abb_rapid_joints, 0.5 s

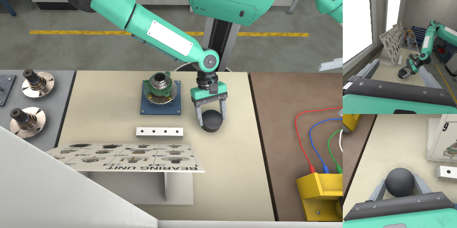R joints 103 11 -121 115 -136 50 92, 527 86 33, 50 38 -78, 60 -80 -1, 74. L joints 14 66 12 118 -55 62 -36, 502 320 306, 40 -89 -24, -91 -41 3, 110. Torso joints 604. Camera 891 64 717, -43 -15 -89, -34 94 0
T_ROB_R: MoveAbsJ [103.2,11.3,-120.6,115.2,-136.1,50.3,91.7], vmax, fine, tool0;
T_ROB_R: g_MoveTo 73.9;
T_ROB_L: MoveAbsJ [14.3,66.1,11.8,118.0,-54.6,61.6,-36.2], vmax, fine, tool0;
T_ROB_L: g_MoveTo 110.0;
Set_torso [604.5];

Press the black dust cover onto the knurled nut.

T_ROB_R: MoveAbsJ [112.3,17.6,-120.0,120.4,-127.4,46.1,84.6], vmax, fine, tool0;
T_ROB_R: g_MoveTo 63.4;
T_ROB_L: MoveAbsJ [14.2,66.0,11.8,118.1,-54.7,61.5,-36.2], vmax, fine, tool0;
